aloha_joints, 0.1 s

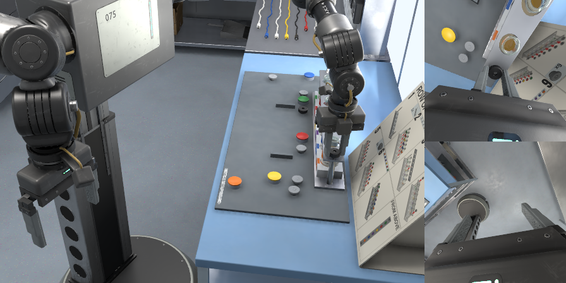R joints -18 124 19 118 -71 27 133, 394 -487 319, 0 0 -100, 0 -100 0, 110. L joints 99 15 -119 72 -66 16 96, 618 190 125, 0 0 -100, 79 61 0, 29. Torso joints 813. Base. Camera 935 -886 915, -44 69 -58, 84 54 0
[1.719, 0.262, -2.081, 1.259, -1.155, 0.277, 1.679, 0.26, -0.319, 2.173, 0.325, 2.051, -1.240, 0.472, 2.327, 1.00, 0.813, 0.000, 0.000, 0.000]

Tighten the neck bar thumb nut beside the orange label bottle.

[1.751, 0.246, -2.161, 1.274, -1.087, 0.323, 1.249, 0.19, -0.321, 2.173, 0.326, 2.051, -1.238, 0.471, 2.328, 1.00, 0.813, 0.000, 0.000, -0.001]
